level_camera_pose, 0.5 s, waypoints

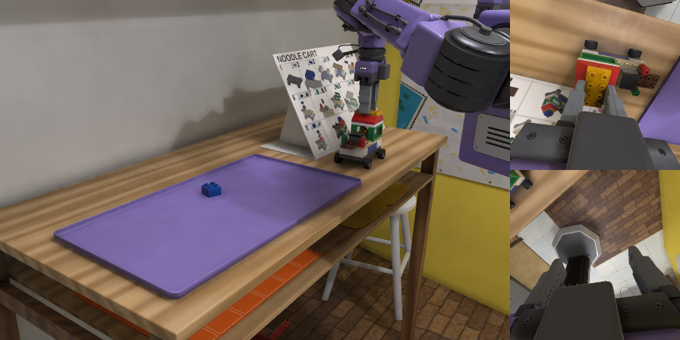R 575 120 1252, 0 100 0, 87 0 49, 94. L 296 286 1294, 0 100 0, -56 0 -83, 30. Camera 424, 0 34 94, 100 0 0
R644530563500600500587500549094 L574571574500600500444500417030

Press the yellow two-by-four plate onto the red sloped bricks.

R643530564500600500587500549094 L574571574500600499444500417042
